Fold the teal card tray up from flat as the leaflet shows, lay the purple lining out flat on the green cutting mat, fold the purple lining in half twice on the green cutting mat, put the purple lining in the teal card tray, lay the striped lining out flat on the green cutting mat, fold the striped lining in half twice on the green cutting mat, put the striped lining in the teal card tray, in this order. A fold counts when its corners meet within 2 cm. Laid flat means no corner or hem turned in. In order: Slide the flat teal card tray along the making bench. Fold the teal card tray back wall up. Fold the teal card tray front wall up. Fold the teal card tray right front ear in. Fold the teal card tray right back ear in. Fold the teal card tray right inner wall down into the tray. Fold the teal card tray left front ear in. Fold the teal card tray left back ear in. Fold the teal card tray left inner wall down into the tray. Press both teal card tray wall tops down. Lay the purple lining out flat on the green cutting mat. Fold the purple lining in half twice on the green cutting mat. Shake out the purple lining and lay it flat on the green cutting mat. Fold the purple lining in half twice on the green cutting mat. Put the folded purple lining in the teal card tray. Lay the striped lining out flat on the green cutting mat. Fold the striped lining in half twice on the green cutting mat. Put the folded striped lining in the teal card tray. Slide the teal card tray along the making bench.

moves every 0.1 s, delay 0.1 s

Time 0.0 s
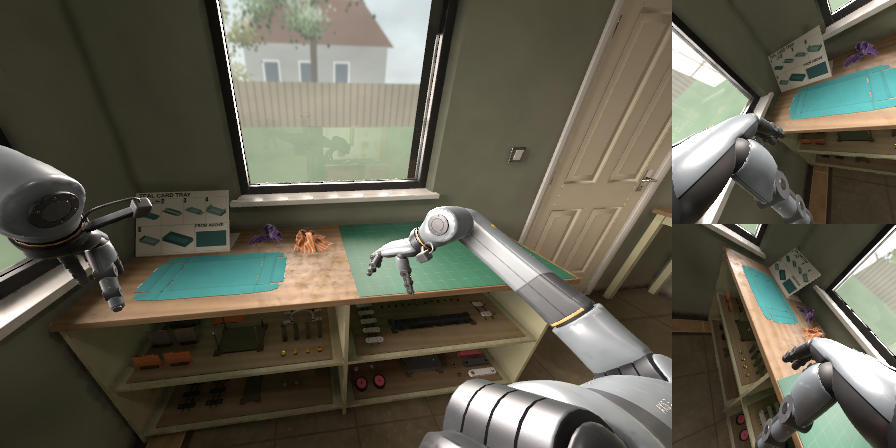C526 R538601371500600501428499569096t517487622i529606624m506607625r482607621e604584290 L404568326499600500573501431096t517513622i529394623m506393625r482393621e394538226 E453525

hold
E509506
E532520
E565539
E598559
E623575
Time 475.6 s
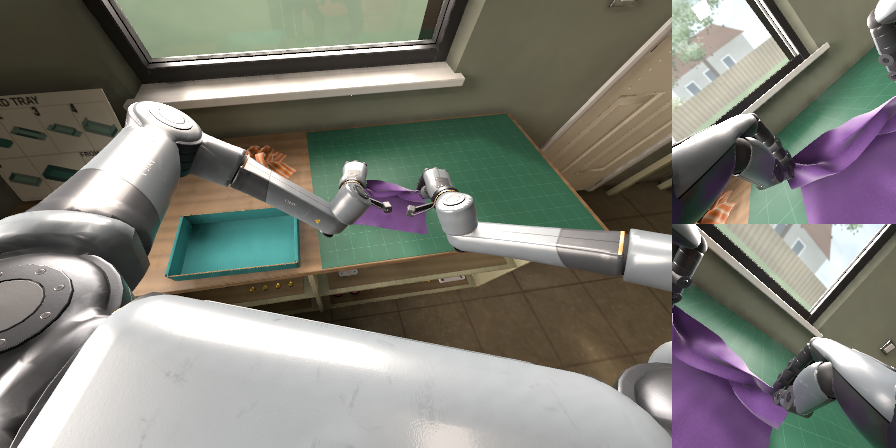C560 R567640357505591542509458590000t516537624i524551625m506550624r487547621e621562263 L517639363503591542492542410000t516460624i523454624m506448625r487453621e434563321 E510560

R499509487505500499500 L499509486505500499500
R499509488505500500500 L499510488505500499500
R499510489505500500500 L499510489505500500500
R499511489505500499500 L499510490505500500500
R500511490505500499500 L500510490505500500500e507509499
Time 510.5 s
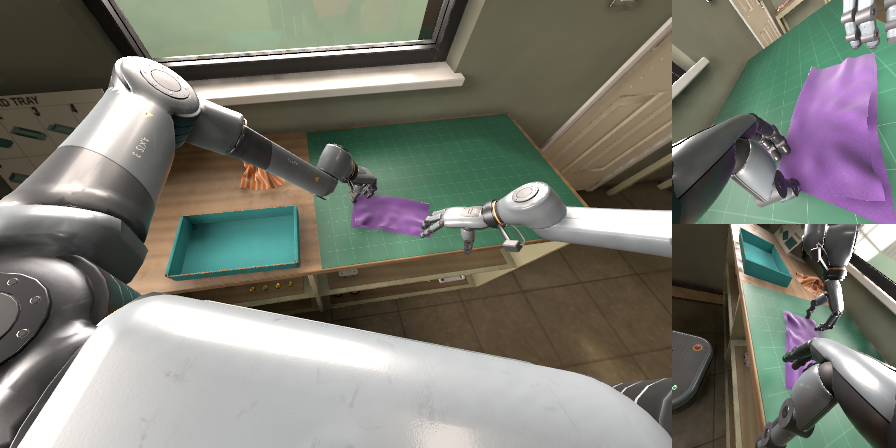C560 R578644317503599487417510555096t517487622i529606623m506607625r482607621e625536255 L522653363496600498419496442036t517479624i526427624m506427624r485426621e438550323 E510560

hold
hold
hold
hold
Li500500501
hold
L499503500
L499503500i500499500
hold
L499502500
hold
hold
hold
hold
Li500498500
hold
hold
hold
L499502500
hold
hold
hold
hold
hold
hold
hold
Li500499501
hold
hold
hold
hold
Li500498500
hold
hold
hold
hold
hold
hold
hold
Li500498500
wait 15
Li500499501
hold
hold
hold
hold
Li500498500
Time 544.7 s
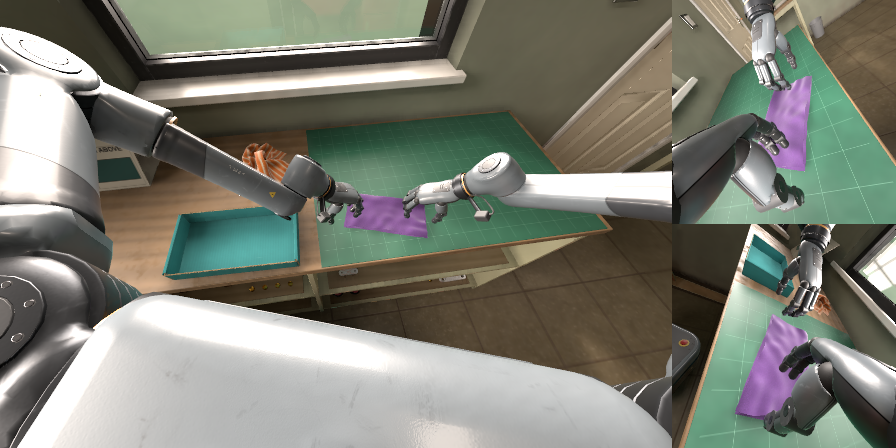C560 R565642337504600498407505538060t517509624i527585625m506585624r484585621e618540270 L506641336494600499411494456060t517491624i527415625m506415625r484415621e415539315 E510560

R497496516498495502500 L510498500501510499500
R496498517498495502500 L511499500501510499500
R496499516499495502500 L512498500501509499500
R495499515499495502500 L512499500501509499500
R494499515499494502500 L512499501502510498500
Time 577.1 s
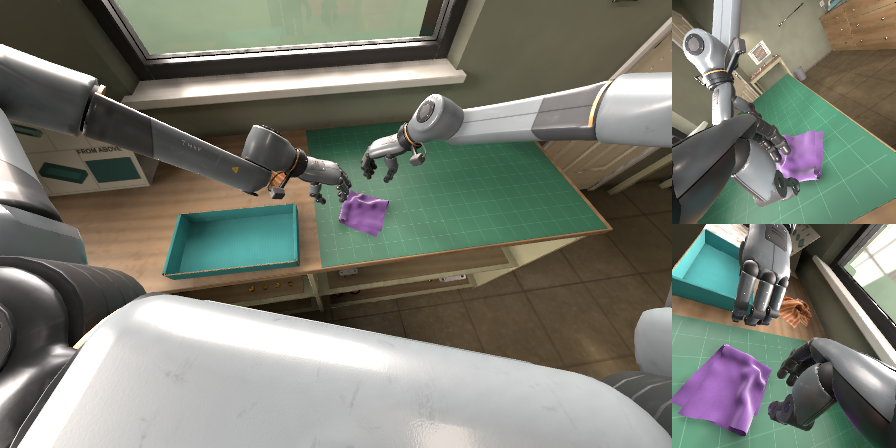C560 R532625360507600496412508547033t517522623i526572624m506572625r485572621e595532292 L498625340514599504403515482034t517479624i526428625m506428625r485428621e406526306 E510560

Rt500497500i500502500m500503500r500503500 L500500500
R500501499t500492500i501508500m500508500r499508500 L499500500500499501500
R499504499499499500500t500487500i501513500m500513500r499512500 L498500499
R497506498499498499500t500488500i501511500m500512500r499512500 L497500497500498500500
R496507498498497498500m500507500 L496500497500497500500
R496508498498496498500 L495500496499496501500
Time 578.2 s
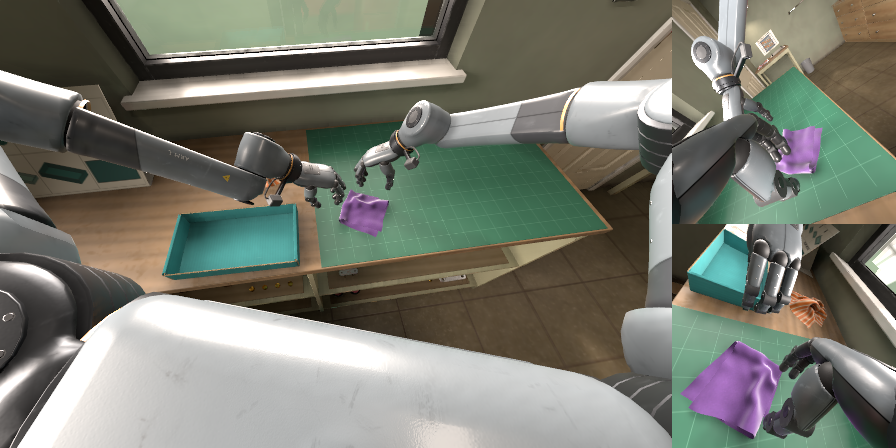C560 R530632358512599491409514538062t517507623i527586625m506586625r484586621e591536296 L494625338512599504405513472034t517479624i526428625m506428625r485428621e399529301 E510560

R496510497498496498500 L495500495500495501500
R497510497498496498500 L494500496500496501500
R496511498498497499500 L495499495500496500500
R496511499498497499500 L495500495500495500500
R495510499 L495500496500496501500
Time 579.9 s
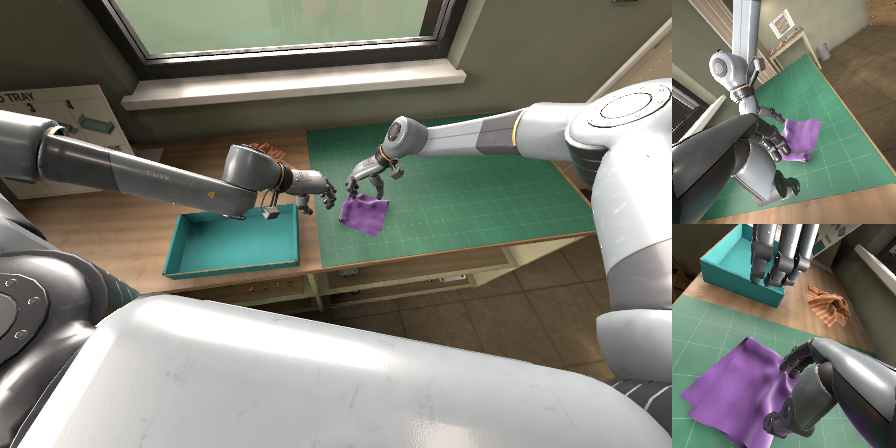C560 R525644357516598486406520529062t517507623i527586625m506586625r484586621e582545301 L489625333509599505410511457034t517479624i526428625m506428625r485428621e392533294 E510560

R496504501
R496503501
R496503501
R496503501
R496502501
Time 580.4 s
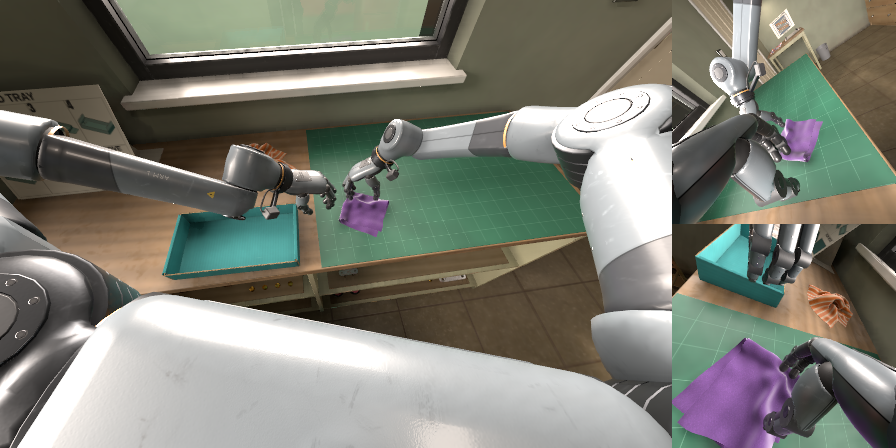C560 R523645357516598486406520529062t517507623i527586625m506586625r484586621e581546301 L489625333509599505410511457034t517479624i526428625m506428625r485428621e392533294 E510560

R495502501
R495502501
R495502501
R495502502
R495502502
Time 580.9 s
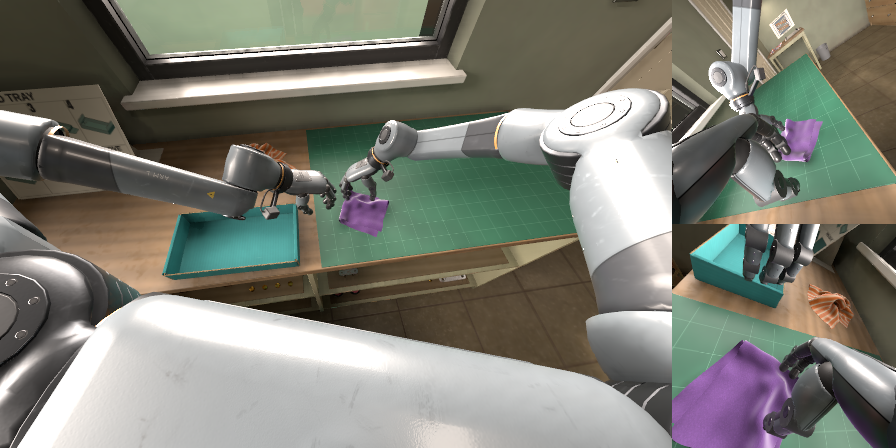C560 R520647358517598486406520529062t517507623i527586625m506586625r484586621e578548302 L489625333509599505410511457034t517479624i526428625m506428625r485428621e392533294 E510560

R495502501
R495503501
R496503501
R496502501
R497501501
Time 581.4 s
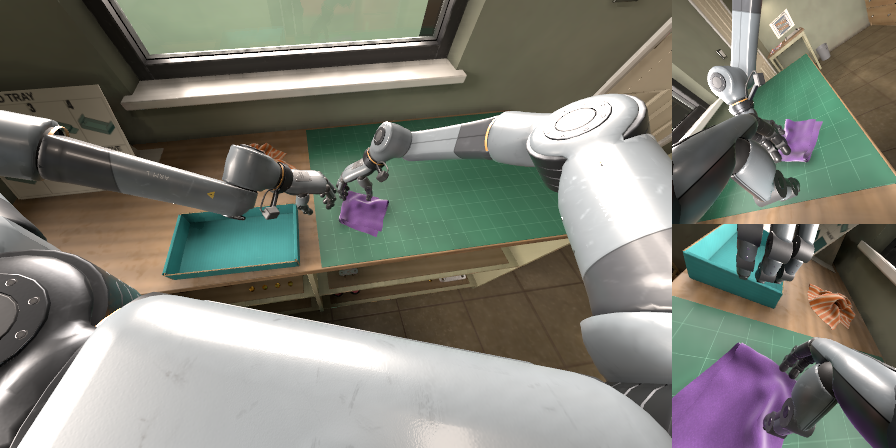C560 R518648359517598486406520529062t517507623i527586625m506586625r484586621e576550303 L489625333509599505410511457034t517479624i526428625m506428625r485428621e392533294 E510560

hold
hold
R500496500
R500493500
R500490500
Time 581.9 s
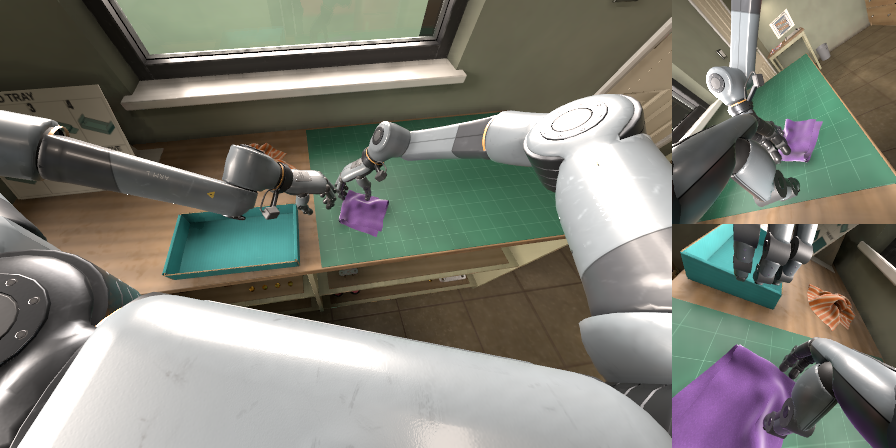C560 R517647359516598486406520529062t517507623i527586625m506586625r484586621e576549303 L489625333509599505410511457034t517479624i526428625m506428625r485428621e392533294 E510560

R500489499
R500492500
hold
hold
hold
R502499499500501501500t500495500i500505500m500505500r500505500
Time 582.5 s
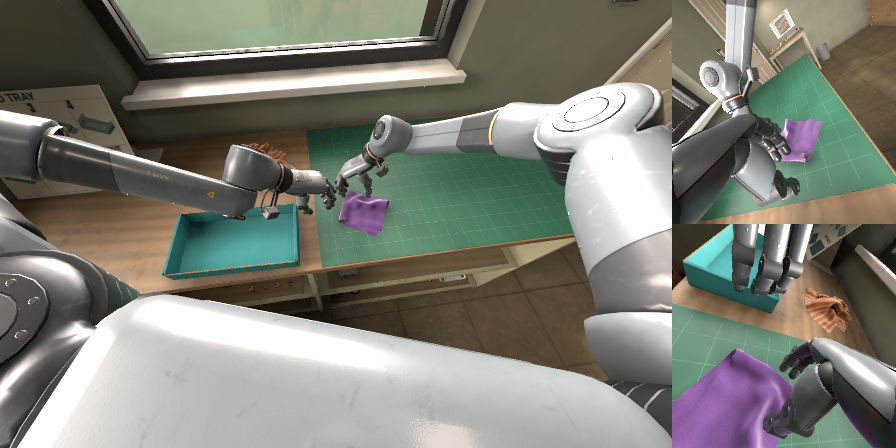C560 R517644359516598486406520529062t517507623i527586625m506586625r484586621e576547303 L489625333509599505410511457034t517479624i526428625m506428625r485428621e392533294 E510560

R505497499501502502500t500490500i501510500m500511500r499510500
R508496499502503503500i501510500
R509497498502503504500t500494500
R510498499503504505500i500502500
R511499498503505505500
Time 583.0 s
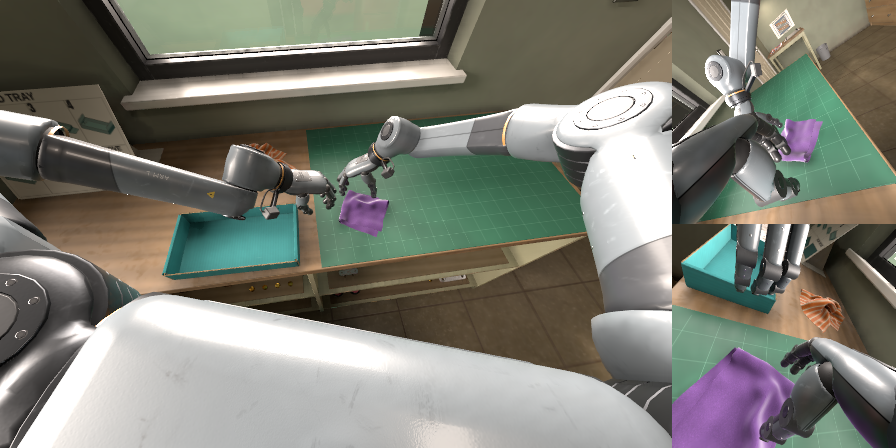C560 R520643359512599488407515533082t517498623i528596625m506596625r483596621e582546301 L489625333509599505410511457034t517479624i526428625m506428625r485428621e392533294 E510560

R512499498504506505500
R513500499504506505500
R513502499504506505500
R512503499504506505500
R511504499504506504500
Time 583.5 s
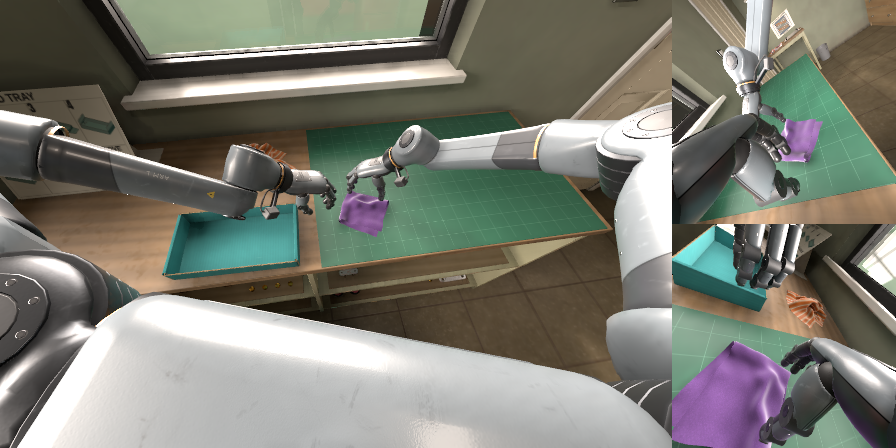C560 R526643358500600496410502544083t517497623i528597625m506597625r483596621e595548294 L489625333509599505410511457034t517479624i526428625m506428625r485428621e392533294 E510560

R510505499504505503500
R507508499503503502500
R504510499
R503509501
R501509500
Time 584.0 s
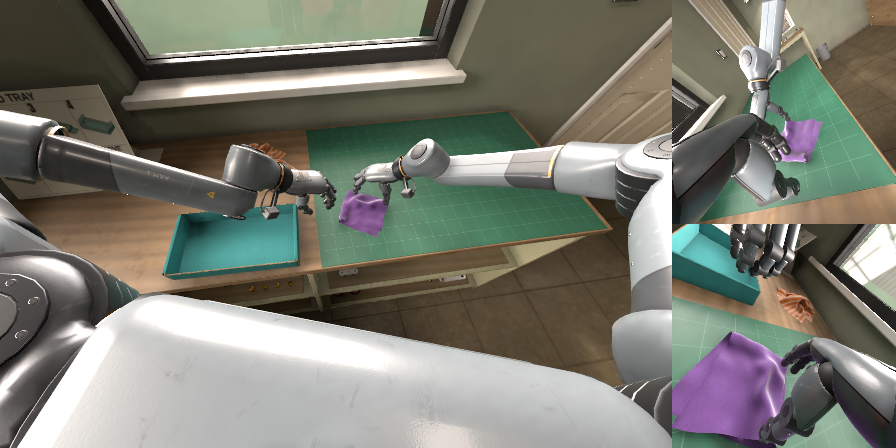C560 R530647358496600501413496550083t517497623i528597625m506597625r483596621e599552291 L489625333509599505410511457034t517479624i526428625m506428625r485428621e392533294 E510560

R500508499
R500507499
hold
R500501500
hold
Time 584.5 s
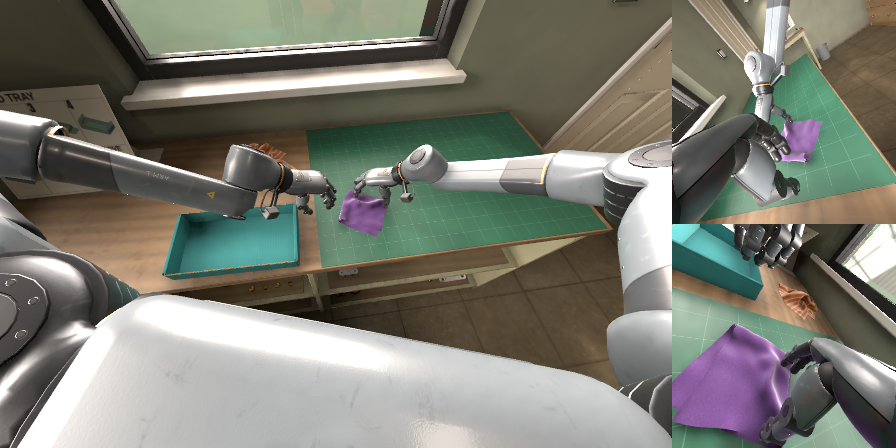C560 R530650358496600500413497550083t517497623i528597625m506597625r483596621e599554291 L489625333509599505410511457034t517479624i526428625m506428625r485428621e392533294 E510560

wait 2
R500501500
R500502500
R500502500
R500502500
R500502500
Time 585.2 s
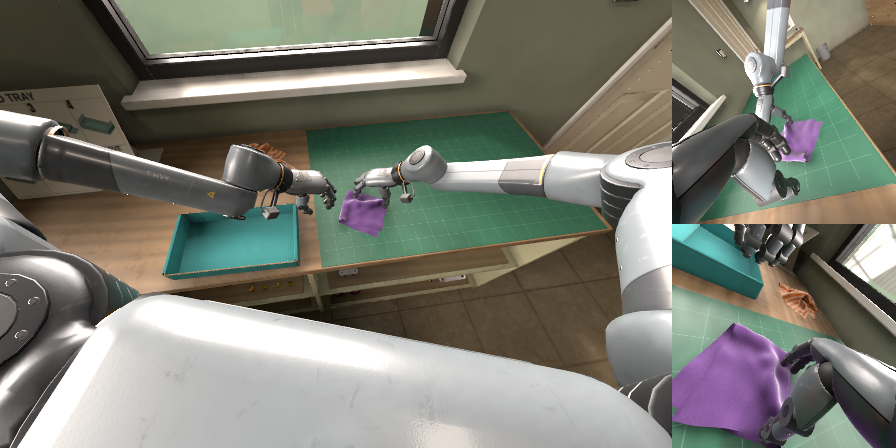C560 R531651358496600500413497550083t517497623i528597625m506597625r483596621e599555291 L489625333509599505410511457034t517479624i526428625m506428625r485428621e392533294 E510560

R500502499
R500503499
hold
hold
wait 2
R500502500t501507500i499494500m500494500r500495500
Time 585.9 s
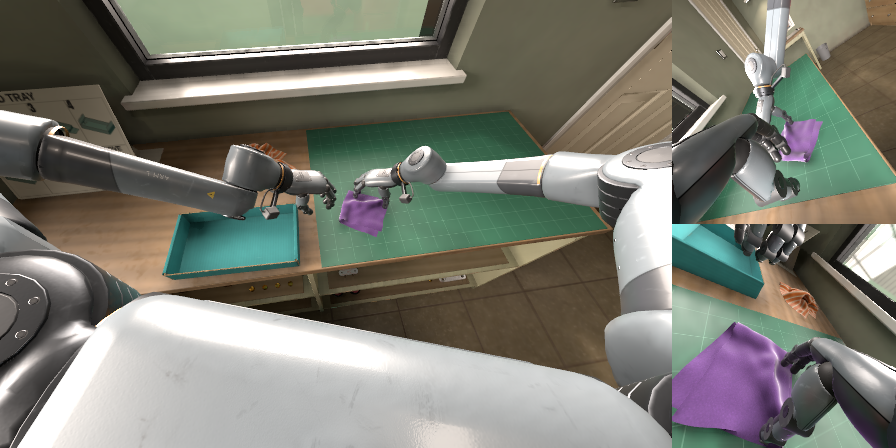C560 R530652358497600500413497550083t516497623i528597625m506597625r483596621e598555292 L489625333509599505410511457034t517479624i526428625m506428625r485428621e392533294 E510560

R498502501t501512500i499488500m500489500r501489500
R496502502500501501500t501506501i500497500m500499500r501494500
R495502503t500514501i500494501m500497500r500494500
R495502503t501522499i499490500m500495499r500496500
R496502502t501523499
Rt501518498i499491499m500494499r500496500
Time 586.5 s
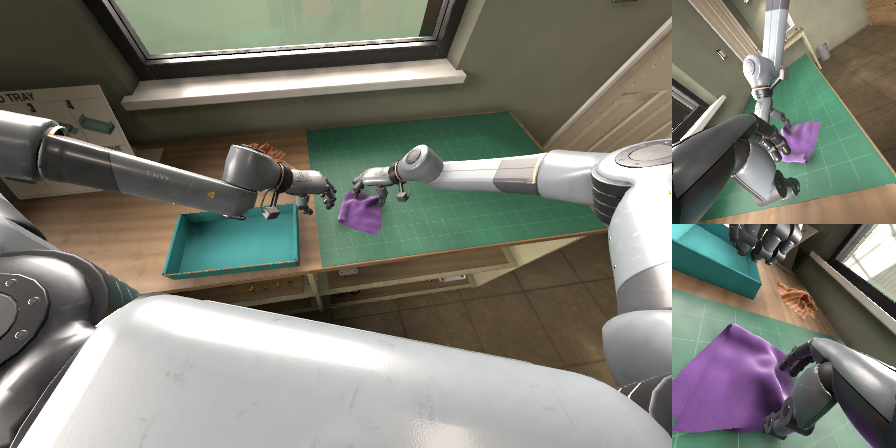C560 R528651360496600500414497551061t517509624i527585625m506589624r484586621e597555293 L489625333509599505410511457034t517479624i526428625m506428625r485428621e392533294 E510560

Rt501510499i499492499m500492500r501492500
R500501500t500503499i500494499m500492500r501490500
Ri500496500r501491500
Rt499498500m500496500r501493500
Rt499497501
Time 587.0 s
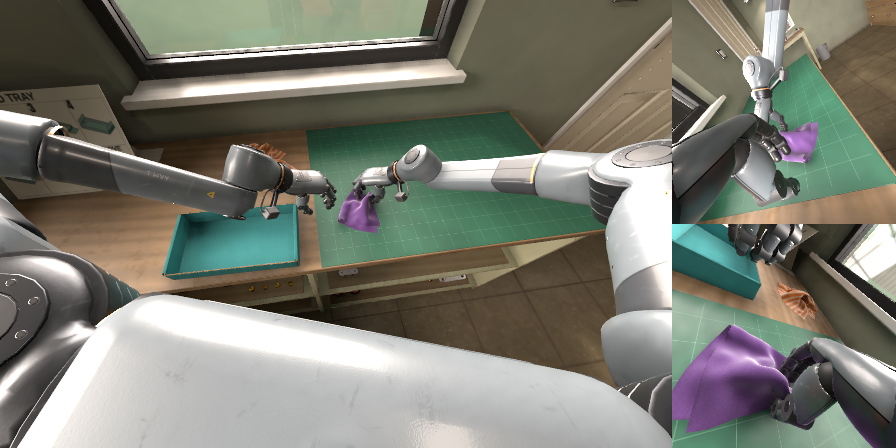C560 R528652360496600500414496550033t518526622i526574624m506577624r485575621e596556293 L489625333509599505410511457034t517479624i526428625m506428625r485428621e392533294 E510560

Rt500497501m500498501r500497500
Rr500498500
Rt500498501r500498500
R501500500m500499500
R501497500t500498501r500499500
R501493499r500499500
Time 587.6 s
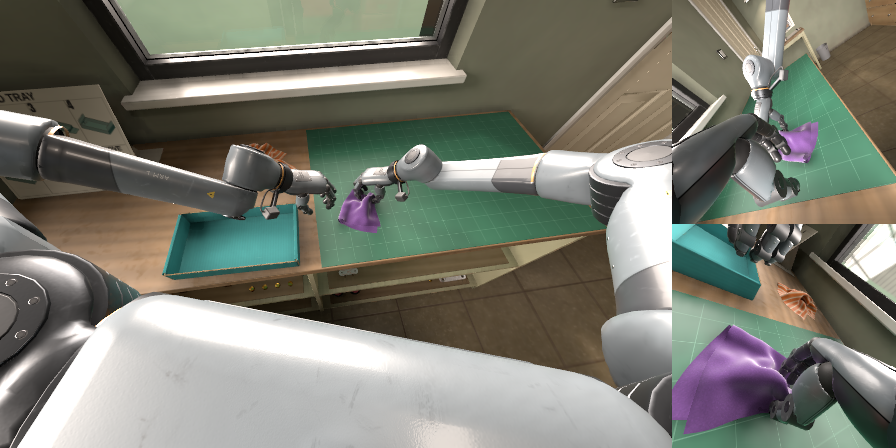C560 R528651360496600500414496550034t517523623i526573624m506574625r485569621e596556293 L489625333509599505410511457034t517479624i526428625m506428625r485428621e392533294 E510560

R502490499m500499500r500499500
R503489499t500494500i500505500m500504500r499509500
R500500500t500488500i501510500m500510500r499510500
Rt500488500i501511500m500510500r499515500
hold
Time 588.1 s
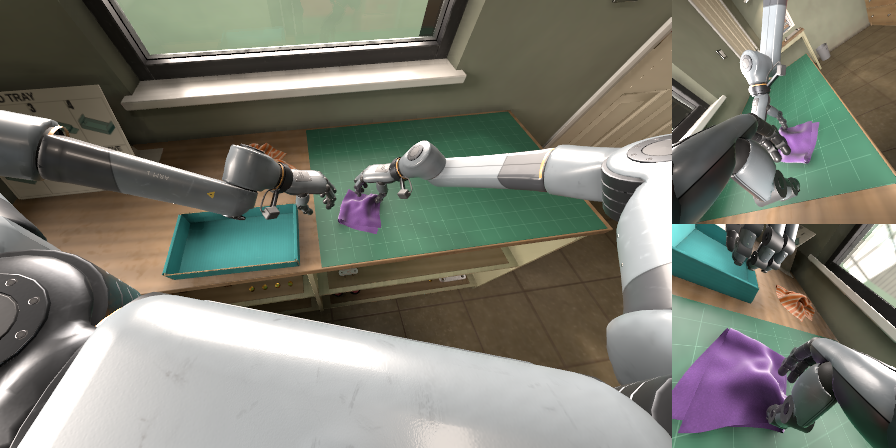C560 R528649359496600500414496550049t517514624i527580625m506580625r485577621e598553293 L489625333509599505410511457034t517479624i526428625m506428625r485428621e392533294 E510560

hold
Rm500501500
hold
R500498499
R500494500
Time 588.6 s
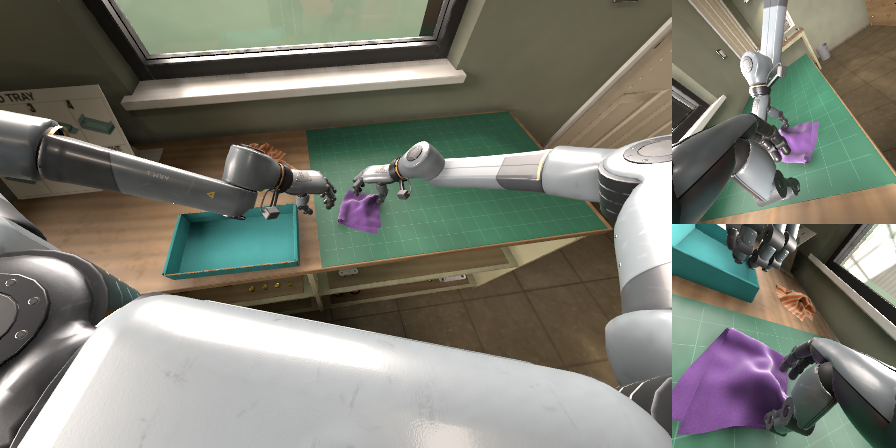C560 R528649359496600500414496550059t517509624i527585624m506584625r484585621e597553292 L489625333509599505410511457034t517479624i526428625m506428625r485428621e392533294 E510560

R502491500
R503490499
R505489499
R507489500500499500500
R510489500501499500500
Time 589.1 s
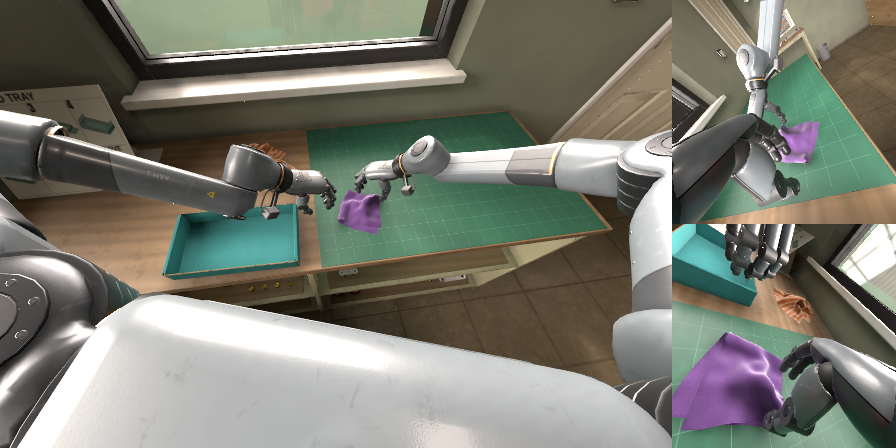C560 R530644359496600500414496550059t517509624i527585624m506584625r484585621e599550292 L489625333509599505410511457034t517479624i526428625m506428625r485428621e392533294 E510560

R511490500
R513490500
R513490499501500501500
R514491500
R514492500
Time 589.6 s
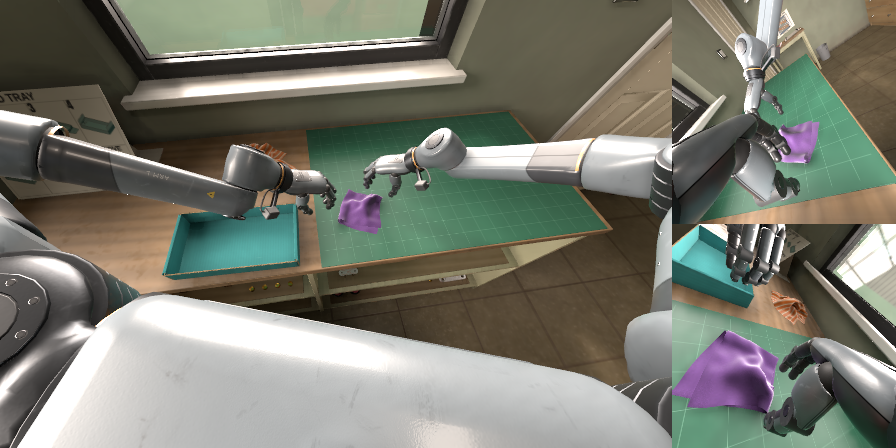C560 R538638359495600503413495550059t517509624i527585624m506584625r484585621e605547287 L489625333509599505410511457034t517479624i526428625m506428625r485428621e392533294 E510560

R512492500
R511493500
R509494500501500500500
R508495500
R505497499
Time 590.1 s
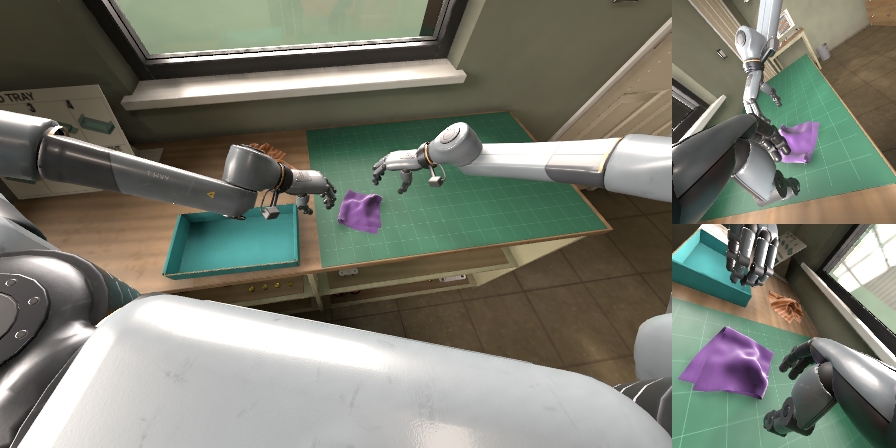C560 R543634359495600504413494550059t517509624i527585624m506584625r484585621e607545285 L489625333509599505410511457034t517479624i526428625m506428625r485428621e392533294 E510560

hold
hold
R495500499t500501500i500498500m500499500r500499500 L497500501500499500500
R489501497500498500500t500507500i499493500m500493500r501493500 L495500501500498500500
R483502495500496500500t500512500i499488500m500488500r501488500 L492500502500497501500
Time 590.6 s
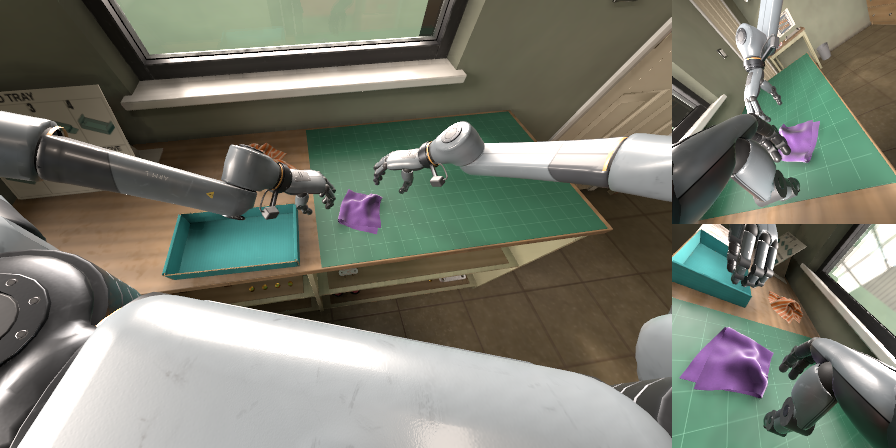C560 R542634359495600503413494549058t517509624i527584624m506584625r484584621e608544284 L488625333509599505411511457034t517479624i526428625m506428625r485428621e392533294 E510560

R479502494499496499500t500505500i500498500m500499500r501494500 L489500503499496501500
R476503494499495499500t500499500i500499500m500499500 L487500504499495501500
R473503493500494499500t500502500i500497500m500497500r500497500 L486500505500494501500
R471503492500494499500m500495500 L485500505500493501500
R470503492500494499500t500505500m500496500 L485500504499493501500
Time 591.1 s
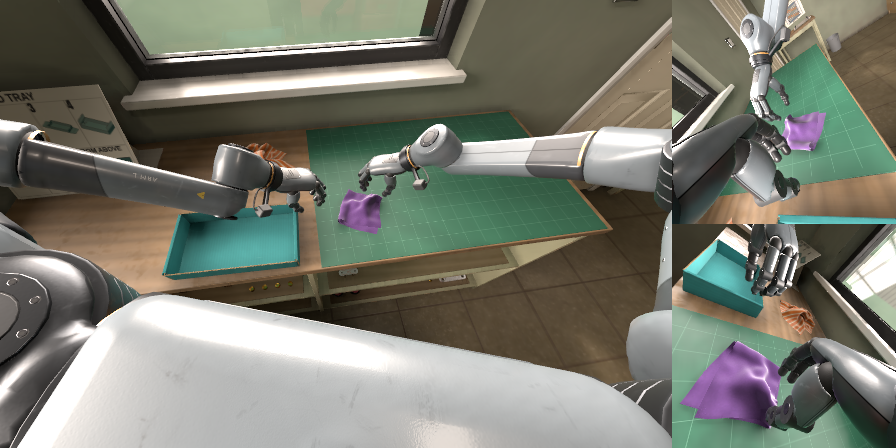C560 R530636355496600502409496541042t517516624i526575625m506576625r485575621e603544289 L482625336507600505415509448034t517479624i526428625m506428625r485428621e389533290 E510560

R471504493499493499500t500504500i500498500 L485500504499494501500
R473506493499493499500t500510498i500495499m500497499 L485500505500494501500
R475509493500494499500t500502500i500499500m500499500 L485500505500494501500
R478511493500495499500t500499500i500501500 L485500505499494501500
R484514494500495500500 L487500504499494501500
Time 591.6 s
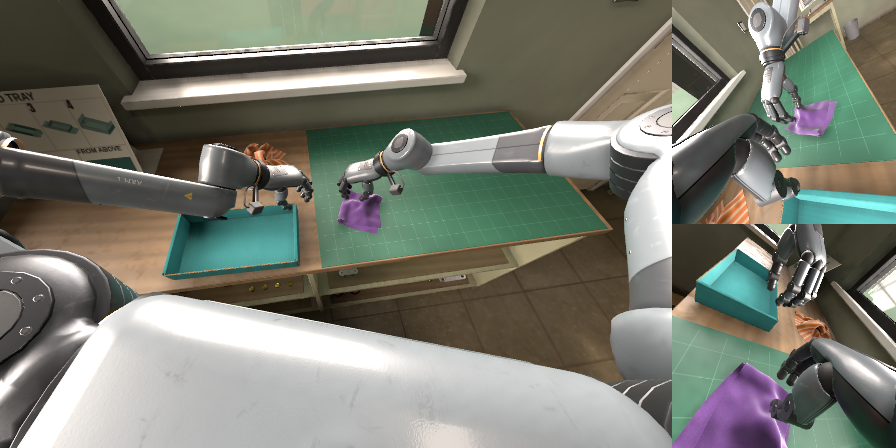C560 R515639352498600501405498530030t517524623i526571624m506572624r485573621e594545295 L473625338505600505421507438034t517479624i526428625m506428625r485428621e386532284 E510560

R488516495500496500500 L489500503500495501500
R492515496500497500500 L491500502500497501500
R495512497t500499500 L494500502500498501500
R498507498 L497500501500498500500
hold
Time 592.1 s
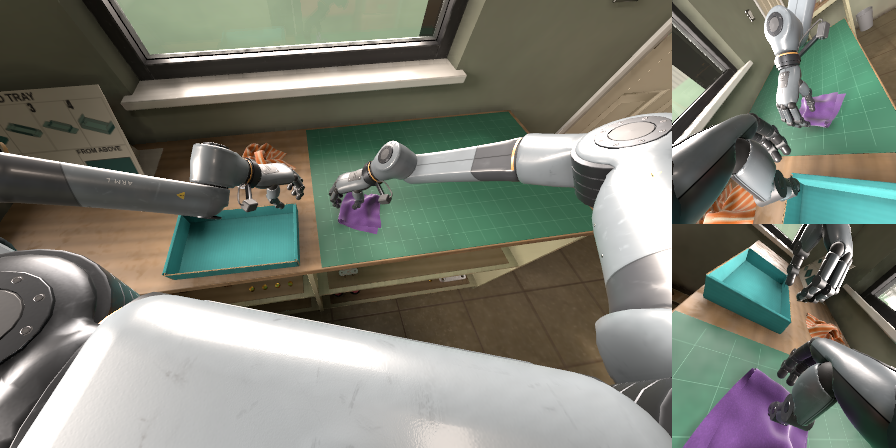C560 R510647349498600500403498524035t517521623i526573624m506572625r485573621e589551298 L468625340503600504426505433034t517479624i526428625m506428625r485428621e385532281 E510560

hold
hold
R497502499
R494504499
R495506498
R498507498
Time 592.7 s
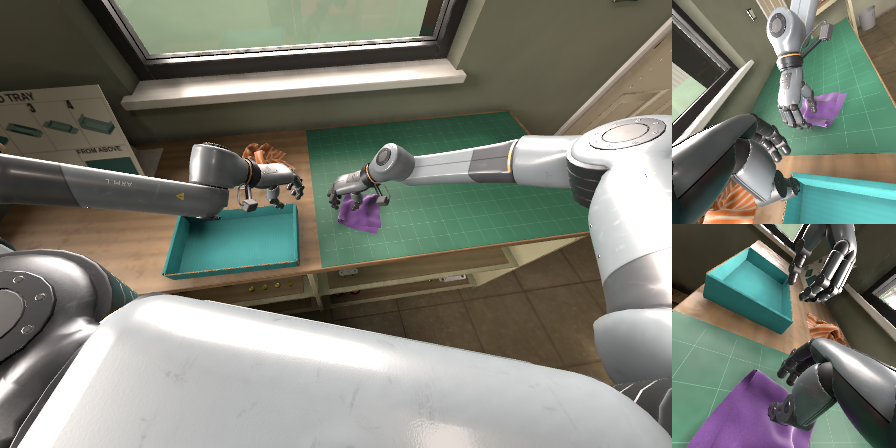C560 R509648349498600500403498524035t517521623i526573624m506572625r485573621e588552298 L468625340504600504426506433034t517479624i526428625m506428625r485428621e384532281 E510560

R499507499
R500506500
hold
hold
hold
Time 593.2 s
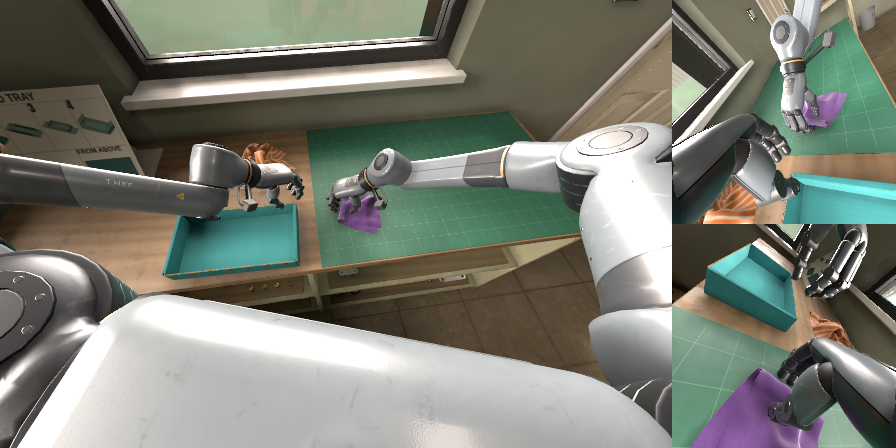C560 R508651349498600500403498524035t517521623i526573624m506572625r485573621e587555298 L468625340504600504426506433034t517479624i526428625m506428625r485428621e384532281 E510560

R500500500t500503500i500498500m500497500r500496500
Rt500505500i500496500m500495500r501494500
Rm500495500
Rt500504500i500496500m500495500r501494500
Rt500504500i500496500m500495500r501494500
Rt500504500i500496500m500495500r501494500
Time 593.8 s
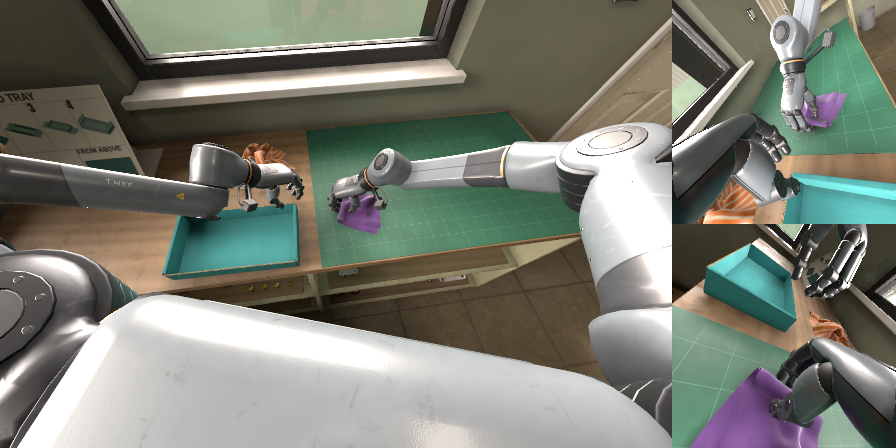C560 R508651349498600500403498524026t517525623i526569624m506567625r486566621e587555298 L468625340504600504426506433034t517479624i526428625m506428625r485428621e384532281 E510560

Rt500504500i500496500m500495500r501494499
Rt500504500i500496500m500495500r501494499
Rt500504500i500496500m500495500r501494500
Rt500505500i500496500m500495500
Rt500505500i500496500m500495500r500495500
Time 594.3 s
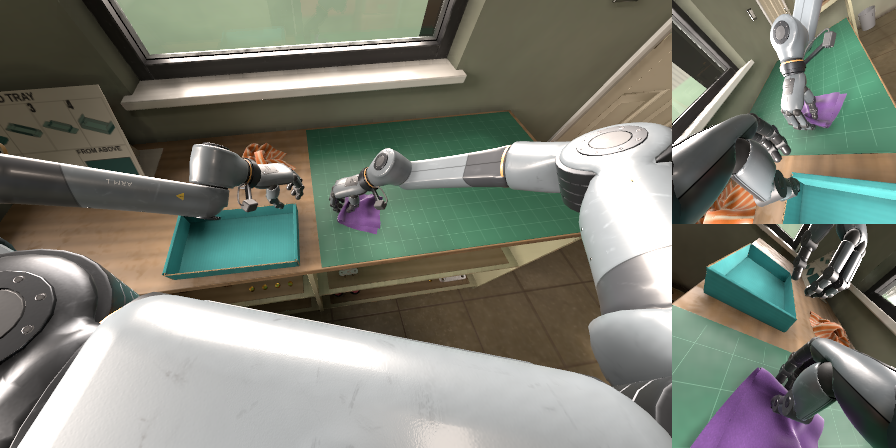C560 R508651349498600500403498524012t517531624i525562624m506559625r487556621e587555298 L468625340504600504426506433034t517479624i526428625m506428625r485428621e384532281 E510560

Rt500505500i500496500m500494500r501494500
Rt500506500i500495500m500494499
Rt500507500i499494500m500493499r500495500
Rt500502499i499494500m500493499
Ri499492500m500493499
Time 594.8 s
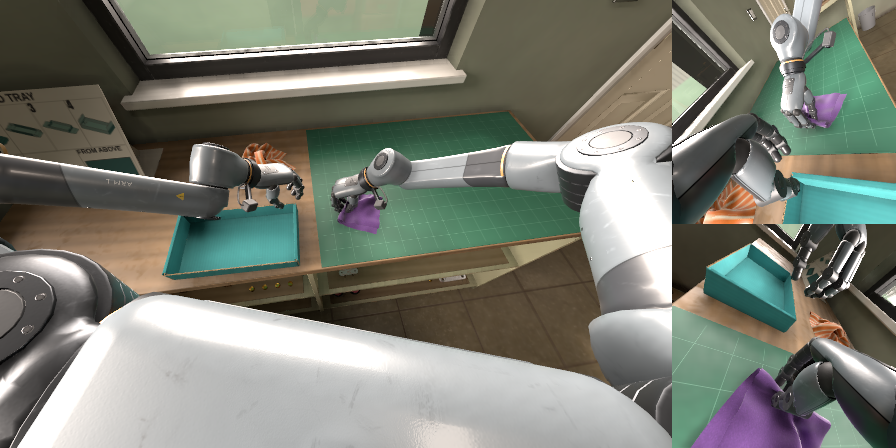C560 R508651349498600500403498524004t517535625i524557625m506553626r487549621e587555298 L468625340504600504426506433034t517479624i526428625m506428625r485428621e384532281 E510560

Ri499492499
Rt500503499m500498499
Rt500508498i500496498m500498498
Rt501513497i500495498m500497498
Rt501515496i500495497m500495497
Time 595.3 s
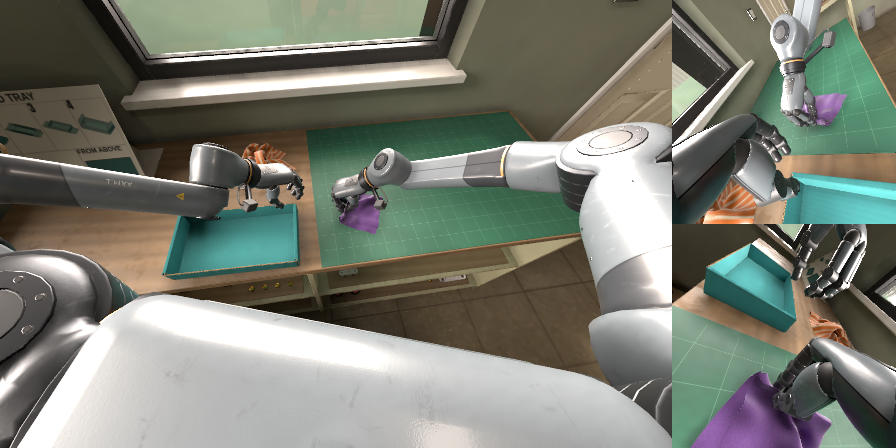C560 R508651349498600500403498524001t517533624i524551625m506550625r487548621e587555298 L468625340504600504426506433034t517479624i526428625m506428625r485428621e384532281 E510560

Rm500495498
Rm500494498
Rt501515496
Ri500495498
hold
Rt501516496i500494498
Rt501518495i499493497m500494497
R501498500t502520494i499492497m500493496
R502495499t502520493i499491496
R502492499
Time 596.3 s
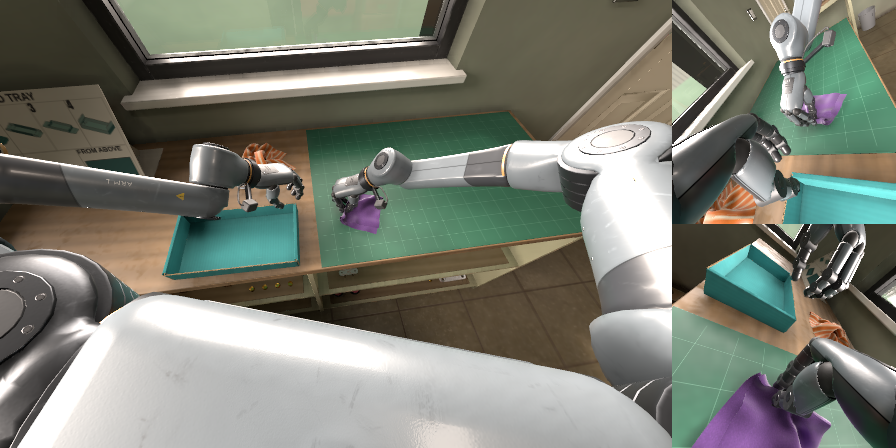C560 R508650348498600500403498524000t517534625i524551625m506551626r487548621e588554298 L468625340504600504426506433034t517479624i526428625m506428625r485428621e384532281 E510560

R502490500t502520493
R502489500
R503488500
R504487500
R504487499
